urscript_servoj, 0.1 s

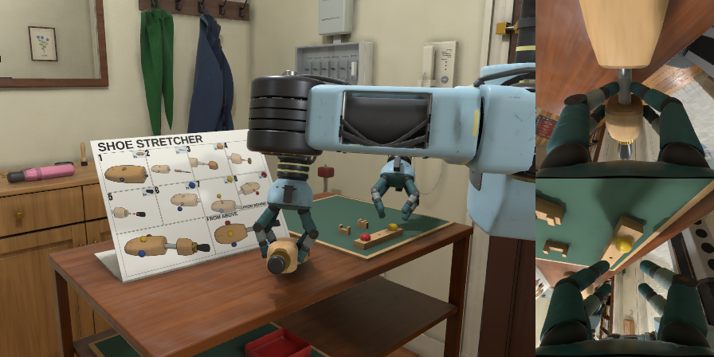R joints 81 113 -102 122 -53 71 -6, 260 -332 77, -1 67 -74, -100 -2 0, 39, tips 19 -27 131, 19 28 131, -19 28 131, -19 -27 131. L joints 92 13 -100 93 -91 93 -88, 413 29 79, 2 23 -97, -98 -20 -7, 11, tips 19 13 131, 19 -14 131, -19 -32 131, -19 31 131. Torso joints 724. Base. Camera 146 790 387, 36 -91 -21, -93 -37 0
servoj([1.4220, 1.9676, -1.7871, 2.1237, -0.9331, 1.2336, -0.1056]) # right
rq_move(167) # right
set_thumb([0.019, -0.027, 0.131]) # right
set_index([0.019, 0.028, 0.131]) # right
set_middle([-0.019, 0.028, 0.131]) # right
set_ring([-0.019, -0.027, 0.131]) # right
servoj([1.6095, 0.2236, -1.7497, 1.6250, -1.5890, 1.6294, -1.5393]) # left
rq_move(231) # left
set_thumb([0.019, 0.013, 0.131]) # left
set_index([0.019, -0.014, 0.131]) # left
set_middle([-0.019, -0.032, 0.131]) # left
set_ring([-0.019, 0.031, 0.131]) # left
set_torso([0.724])
set_base([0.000, 0.000, 0.0000])

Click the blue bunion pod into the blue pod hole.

servoj([1.4027, 1.9326, -1.8384, 2.0859, -0.9385, 1.1876, -0.1603]) # right
rq_move(190) # right
set_thumb([0.019, -0.024, 0.130]) # right
set_index([0.019, 0.024, 0.130]) # right
set_middle([-0.019, 0.024, 0.130]) # right
set_ring([-0.019, -0.023, 0.130]) # right
servoj([1.6115, 0.2203, -1.7485, 1.6228, -1.5861, 1.6342, -1.5415]) # left
rq_move(255) # left
set_thumb([0.019, -0.004, 0.123]) # left
set_index([0.019, 0.013, 0.115]) # left
set_middle([-0.020, 0.000, 0.120]) # left
set_ring([-0.019, -0.002, 0.118]) # left
set_base([0.000, 0.000, 0.0002])
